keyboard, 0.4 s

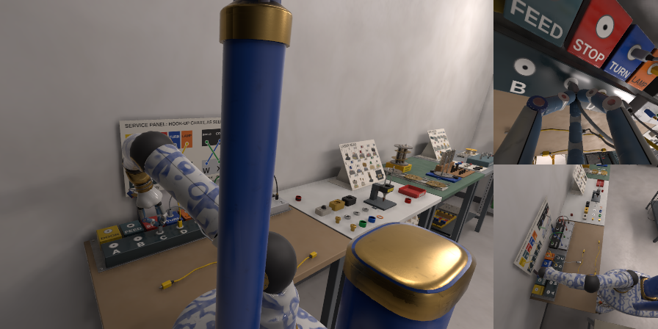R -299 518 872, 23 96 16, 78 -28 56, 5, tips 0 -9 146, 10 5 147, -9 5 147. Base. Camera 611, 2 30 95, 100 -6 0

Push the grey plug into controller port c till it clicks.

> a2 f9 s2 x5 thumb 0 2 0 index -3 -1 -1 middle 2 -1 -1
